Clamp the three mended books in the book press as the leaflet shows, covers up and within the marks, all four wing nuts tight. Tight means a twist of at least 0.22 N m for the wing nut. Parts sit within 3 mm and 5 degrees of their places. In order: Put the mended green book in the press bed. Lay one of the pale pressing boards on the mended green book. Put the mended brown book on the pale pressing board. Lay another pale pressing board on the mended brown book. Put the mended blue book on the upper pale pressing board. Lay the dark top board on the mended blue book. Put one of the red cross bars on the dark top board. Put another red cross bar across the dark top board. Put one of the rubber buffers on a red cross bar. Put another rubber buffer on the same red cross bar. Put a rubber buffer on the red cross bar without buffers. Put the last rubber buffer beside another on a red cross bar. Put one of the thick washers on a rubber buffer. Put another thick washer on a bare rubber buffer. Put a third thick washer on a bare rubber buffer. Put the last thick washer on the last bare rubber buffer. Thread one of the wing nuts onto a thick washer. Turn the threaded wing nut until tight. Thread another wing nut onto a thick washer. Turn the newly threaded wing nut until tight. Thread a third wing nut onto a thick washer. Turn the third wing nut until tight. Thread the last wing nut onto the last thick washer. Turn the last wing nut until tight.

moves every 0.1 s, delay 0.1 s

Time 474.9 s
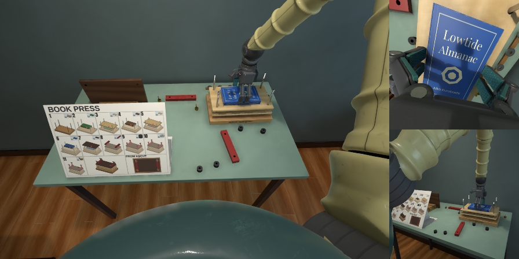C552 R555653428495600500494500600112e586504356 E486552

R500500500499500507500
R500501500500500505500
R500502500500500503500
R499502500499500500500
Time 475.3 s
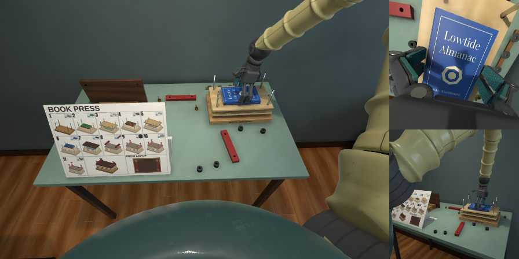C552 R555653428485599500494499600112e597507354 E486552

R499502500500500497500
R499501500500500495500
R499501500500500493500
R499500499500500492500
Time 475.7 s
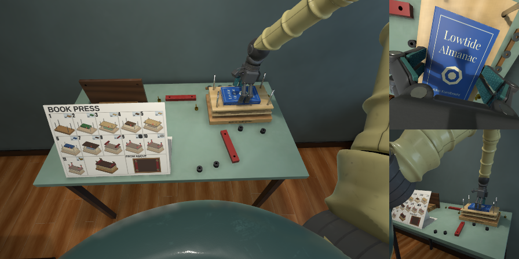C552 R555653428488599499494500600112e594506355 E486552

R499499499500500492500
R499499499500500494500
R499499499500500496500
hold
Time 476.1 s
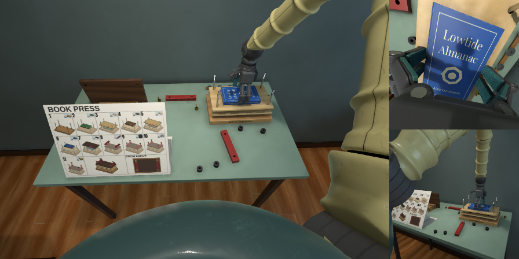C552 R555653428498600500494500600112e582503356 E486552

R500499500
hold
hold
R500499499500500501500
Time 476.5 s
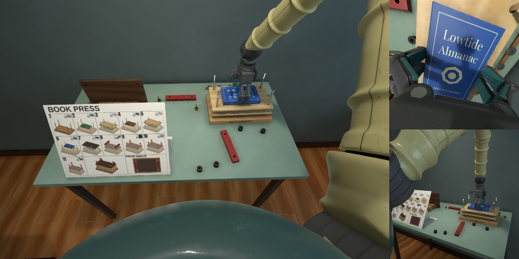C552 R555653428500600500494500600112e581502357 E486552

R499498499500500502500
R500498499500500505500
R500499499500500507500
R501500499500500508500
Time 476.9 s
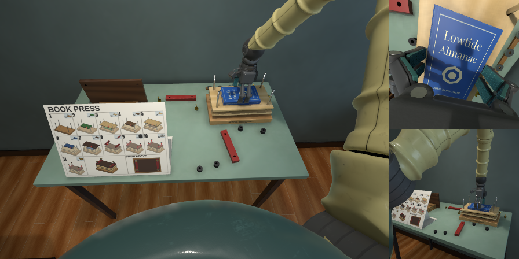C552 R555653428494600500494500600112e585503356 E486552

R500500499499500508500
R499500500499500506500
R500501500499500504500
R499501500500500501500
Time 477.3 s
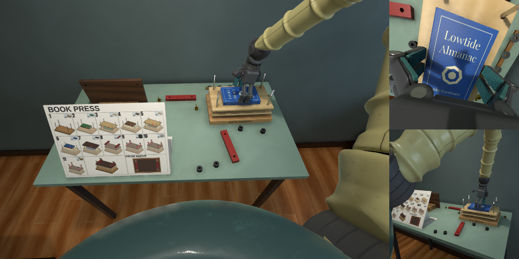C552 R555653428485599499494500600112e596507354 E486552

R499501500500500498500
R499501500500500496500
R499501501500500495500
R499500501500500493500
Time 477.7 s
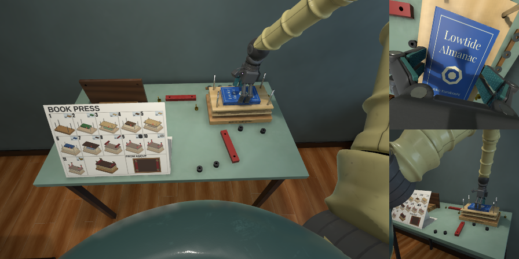C552 R555653428488599500494500600112e594506355 E486552

R500500500500500492500
R499499500500500491500
R500498499501500490500
R499499499501500490500
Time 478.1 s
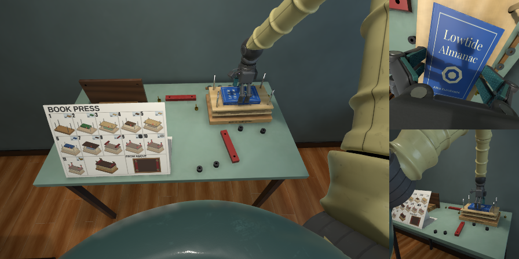C552 R555653428500600500494500600112e582502356 E486552

R499499500500500490500
R499499500500500492500
R500500500500500493500
R501500499500500495500
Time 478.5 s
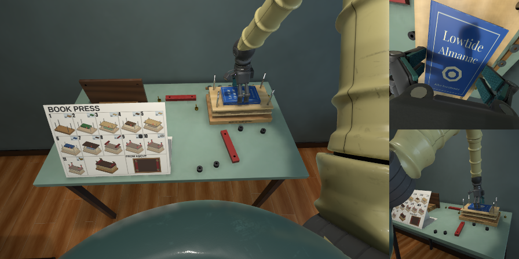C552 R555653428513599501494500600112e567499358 E486552

R500500499500500497500
R500500499500500500500
R500500498500500502500
R500500499500500505500
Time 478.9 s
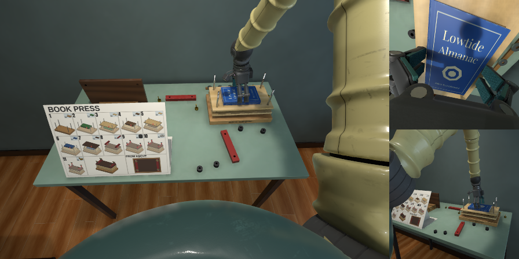C552 R555652428516599501494500600112e562499358 E486552

R500499500499500507500
R500499500499500509500
R500499500500500510500
R500499500500500510500
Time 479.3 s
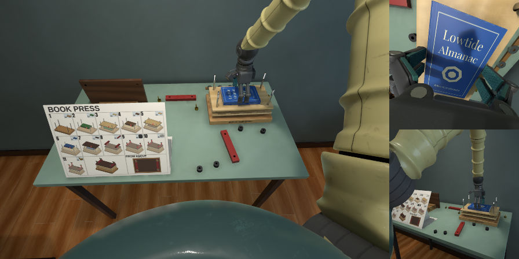C552 R555653428505600500494500600112e573500357 E486552

R500499500499500509500
R500500499500500506500
R500500499500500504500
R499499499500500501500
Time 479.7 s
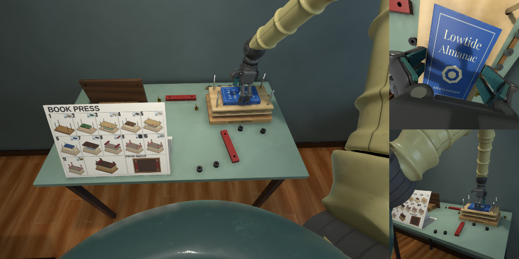C552 R555653428494600500494500600112e586503355 E486552

R499499500500500498500
R499499500500500496500
R500500500500500496500
R500500500500500496500
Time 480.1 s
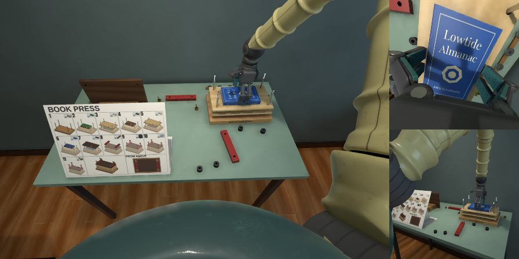C552 R555652428497600500494500600112e585503356 E486552

R500500500500500497500
R499500500501500498500
hold
hold
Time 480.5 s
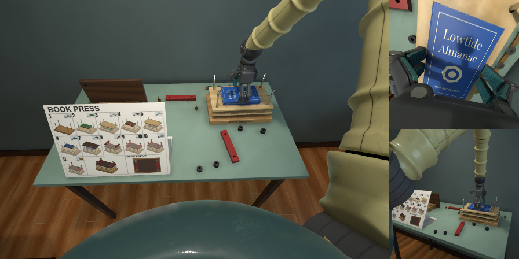C552 R555653428500600500494500600112e580502356 E486552

hold
R501488500
R501475500
R499463500
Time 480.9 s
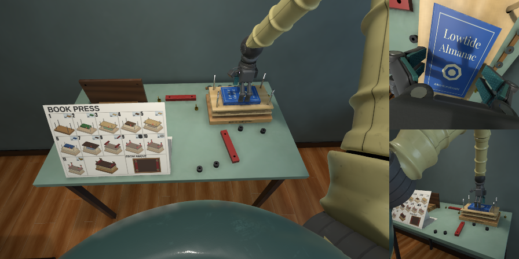C552 R555649428500600501494499600112e580500355 E486552

R495458500499500500493
R485460501
R474467501500500500487
R464473502
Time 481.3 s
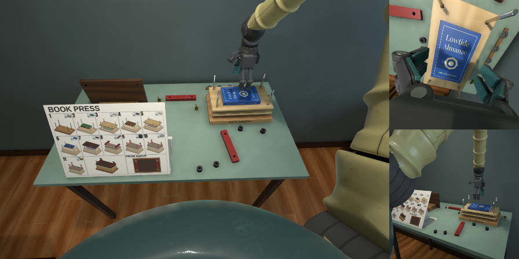C552 R551632429500600500494500600102e581491348 E486552

R458478502500500500492
R456482503
R455486503500500500493
R454493501
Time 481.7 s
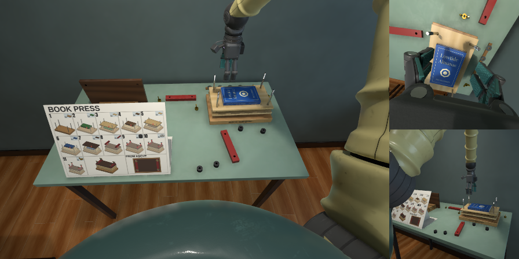C552 R533623430500600501494499600087e571486347 E486552

R453498499499500500492
R452501500
R452501501500501500493
R452501501
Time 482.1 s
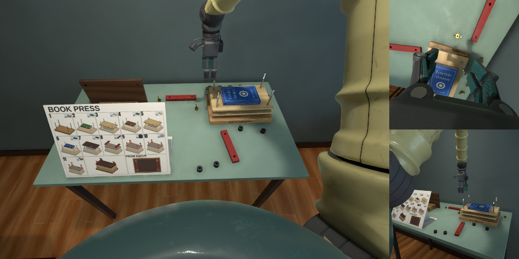C552 R512622430501600500495500600072e557487349 E486552

R452500502501500501493
R451499502500500501500
R452499502500501500493
R451500501
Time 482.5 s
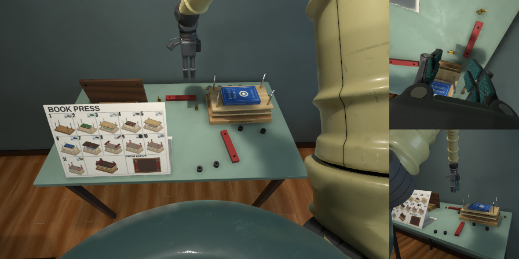C552 R491622431501600500495500600057e542490351 E486552

R450500501501500501492
R451501500
R454500500500501500493
R454500501
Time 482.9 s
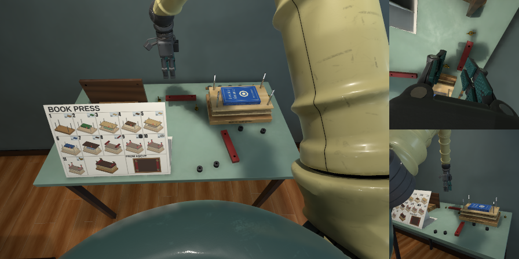C552 R469622431501600500496500600042e528494352 E486552

R452500502
R451498502
R452497502
R452497502
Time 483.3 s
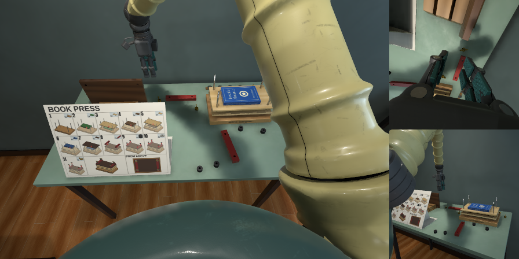C552 R448622432501600500497500600038e513500352 E486552

R451499501500501501500
R451501501
R451503502
R454507502
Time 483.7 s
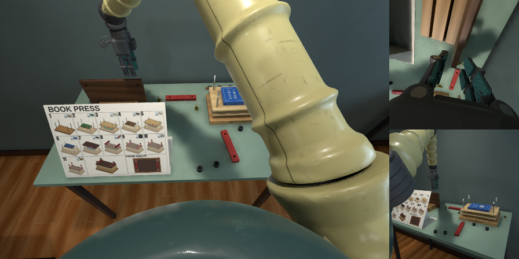C552 R426622433501600499498501600038e500509352 E486552

R457511502
R460515502
R465516501e480534503
R474513501e489529506
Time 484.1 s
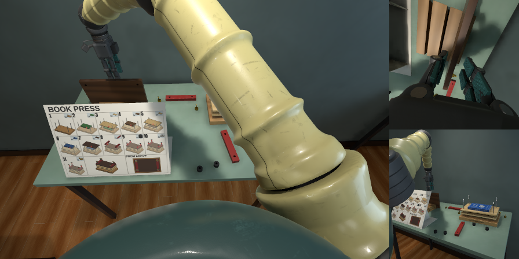C552 R408627434501600499498501600038e486524353 E486552

R483508502e493520504
R492503501e496509502
hold
R500500500
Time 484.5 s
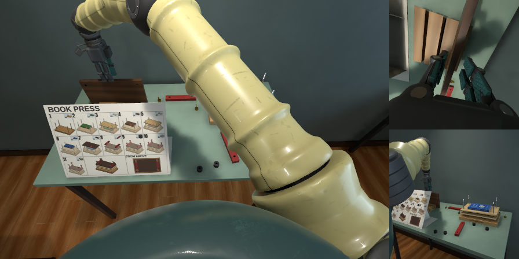C552 R401630434501600500498500600038e482534354 E486552

hold
hold
R500499500
hold
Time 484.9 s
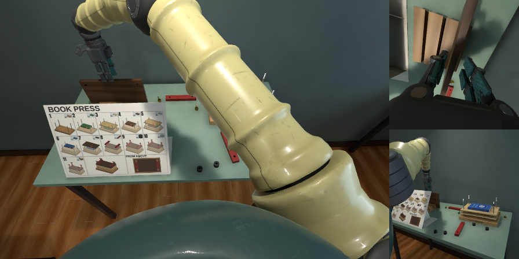C552 R401630434500600500498500600038e482534354 E486552

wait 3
R500500500
R501500501
hold
hold
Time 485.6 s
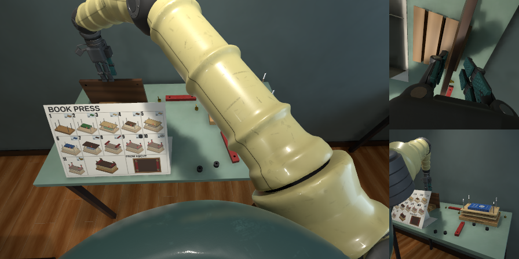C552 R401630434500600500498500600038e482534354 E486552

hold
R500505499
R500510499
R501515500
R502517501
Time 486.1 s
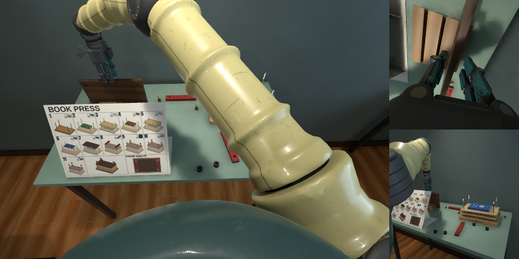C552 R401632434500600500498500600038e482535355 E486552

R502515500
R501509499
R500503499
hold
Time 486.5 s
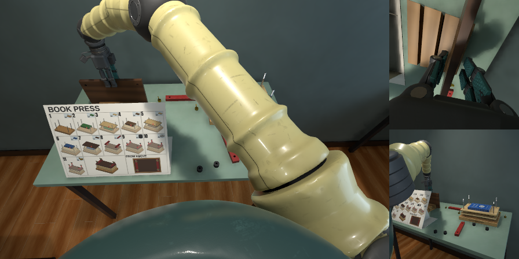C552 R402638434500600500498500600038e482538356 E486552

hold
R500500500
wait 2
R499499499
R499498499500500500492
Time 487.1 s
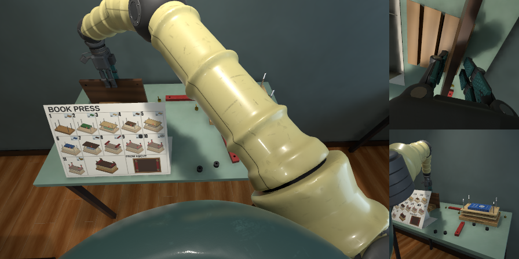C552 R402639434500600500498500600038e482538356 E486552

R499498499
hold
hold
R500500500500500500470
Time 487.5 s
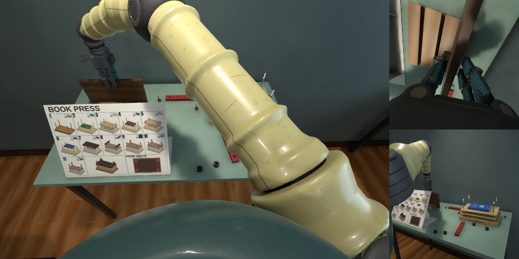C552 R401638434500600500498500600030e482538355 E486552

hold
hold
hold
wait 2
R500491499
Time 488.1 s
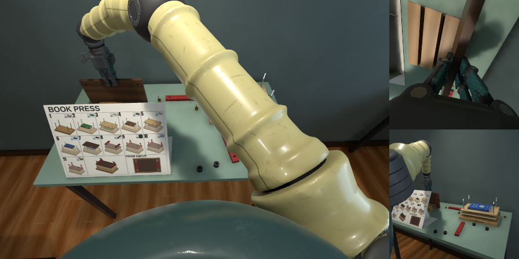C552 R401638434500600500498500600016e482538355 E486552

R500480499
R501467500
R502459501
R504456501
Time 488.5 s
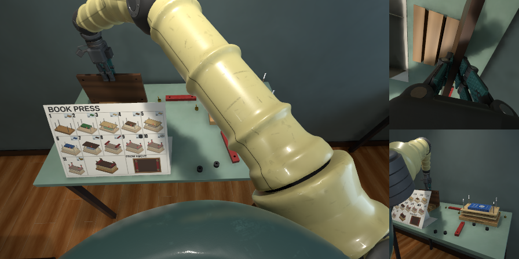C552 R402629434501600500498500600016e483534354 E486552

R508458500
R512460499
R516462498
R518463499
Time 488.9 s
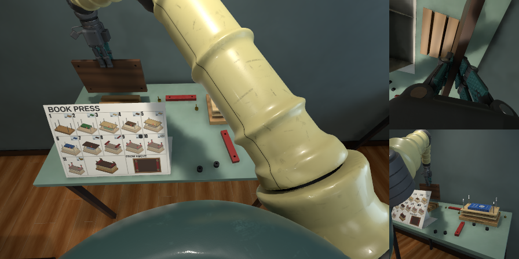C552 R406612434500600500498500600016e486523352 E486552

R519463500
R521466498501500500500
R524469497502500501500
R527472496502500502500
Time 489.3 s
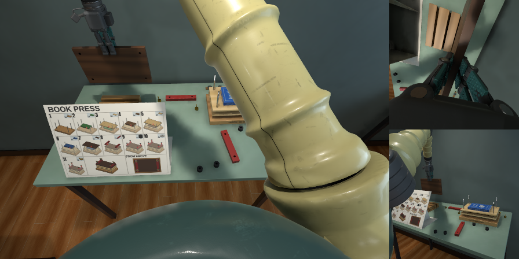C552 R415597433500600501498499600016e494510349 E486552

R530476496502499503500
R534481496504499503500e536467492
R537484495505499503500e539468490
R537485492505498504500e539469488
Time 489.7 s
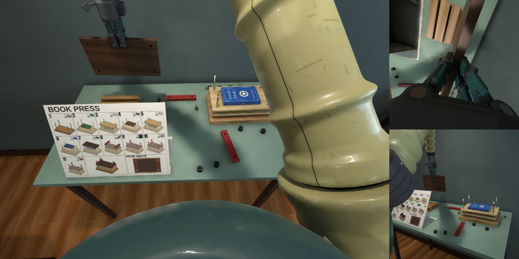C552 R429588432495600507497493600016e508495345 E486552

R537486491504498505500e538470487
R537487493504499504500e538473487
R537488495505499504500e537477488
R537489495506498504500
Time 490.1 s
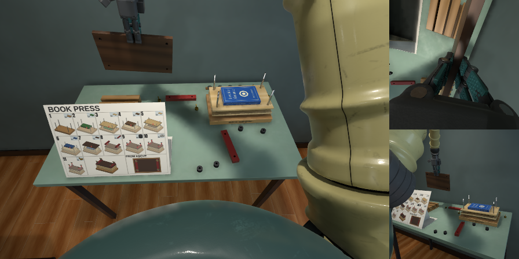C552 R445583429488598514495485599016e525482340 E486552

R537488492506498504500
R537489491507499505500
R538490491508499505500
R539493491509498505500
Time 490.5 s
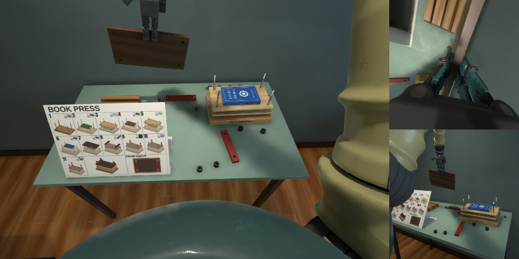C552 R462580426480595525494474596016e542472332 E486552

R539494492509498505500
R538496492509498505500
R537497491510498505500
R537498492510498505500
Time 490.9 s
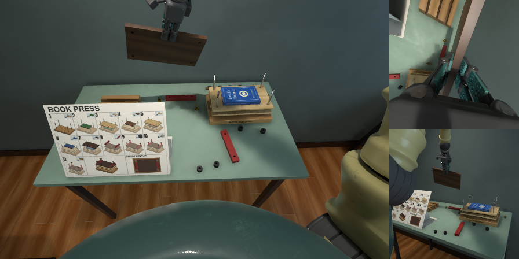C552 R479578423471588538494459591016e559465323 E486552

R538498494510498504500
R539501496511498504500
R539503497512499504500
R537505499512499503500
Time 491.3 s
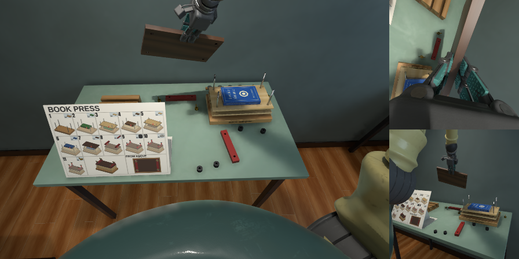C552 R496579421463578551494444582016e572462315 E486552

R535506500513499502500
R535509501513499502500
R535511501513499502500
R534512500514501501500
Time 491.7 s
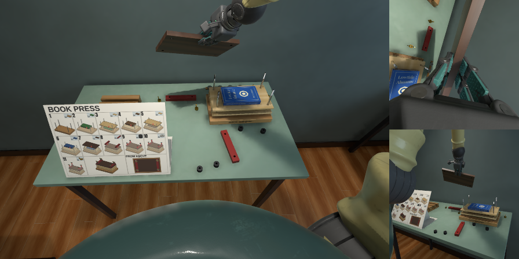C552 R512583421459565564495428570016e574459310 E486552

R532514499514502500500
R525516498513503499500e465502512
R523518498513504498500e465507518
R524519497513505498500e467511523
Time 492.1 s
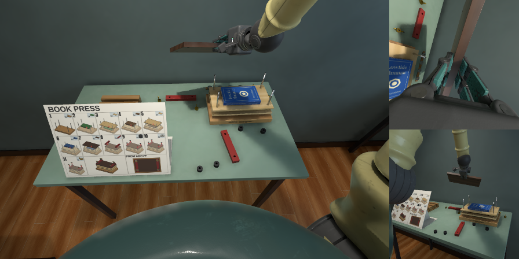C552 R525590421461550577497415553016e562459312 E486552

R524519495513505499500e474515526
R523518494513505499500e480519529
R522519494513505498500e486522532
R521519495513506498500e492525535
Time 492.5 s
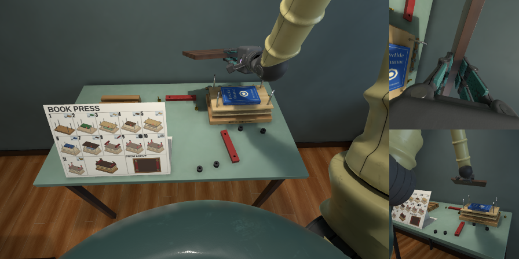C552 R536598419468534588498406535016e550465323 E486552

R521521494512506499500
R522520491512507500500
R522519489512507500500
R520520487512508500500
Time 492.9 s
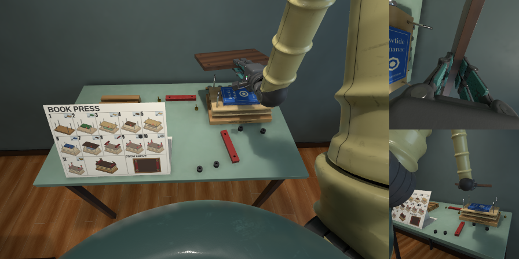C552 R545607416478518596499402518016e548477338 E486552

R519521488512508500500
R519521488512508500500
R518521489511507500500e514543533
R512523492508505500500e512540528
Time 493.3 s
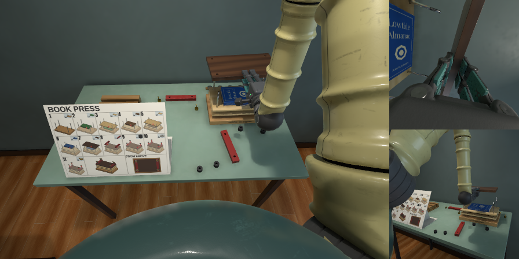C552 R554617411491501600500400501016e551493354 E486552

R505524495504502500500e506536523
R500520498502501500500e502527517
R498514499502500500500e500520512
R498506499
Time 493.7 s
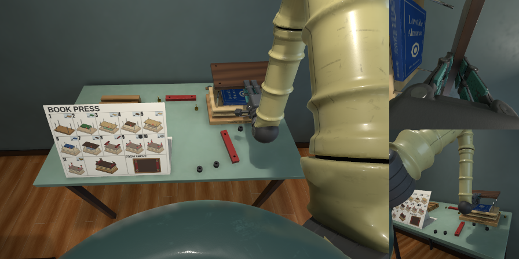C552 R557627409495496600500400496016e554508364 E486552

R499501499
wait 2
R499498500502500500500
hold
R500498499
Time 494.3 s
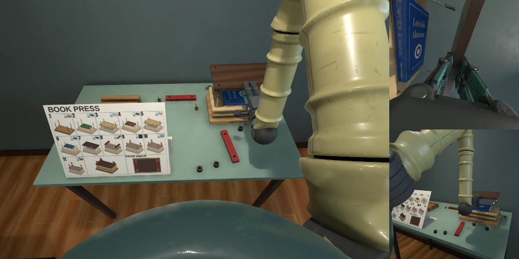C552 R556628409494496600500400496016e554511366 E486552

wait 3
R499498500
hold
R499498499
R499498499502500500500
hold
hold
R500501499
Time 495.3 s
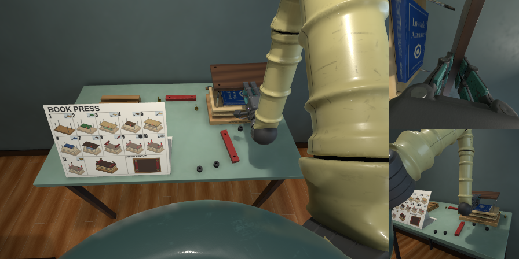C552 R556628409494496600500400496016e554511366 E486552

R500503499501500501500
R500504499500500501500
R500504500
R500504499
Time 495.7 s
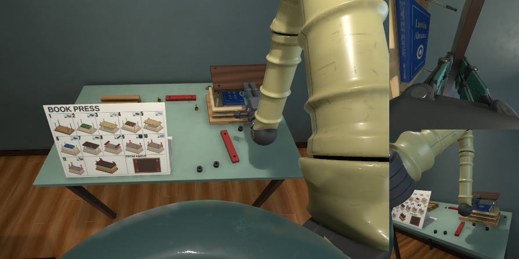C552 R556629409494497600500400497016e554512366 E486552

R499504499
hold
R500500500
hold
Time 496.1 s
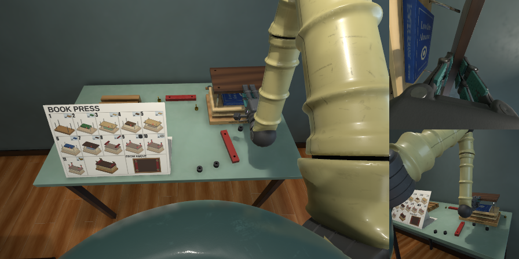C552 R556632408494497600500400497016e554514367 E486552

hold
hold
R500500499501499500500
R500501498500499499500
R500502498
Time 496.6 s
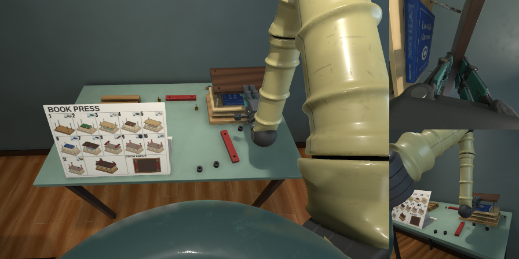C552 R557632408493498600500400498016e554514368 E486552

R500502499
R500503499
R500503500
R499502500
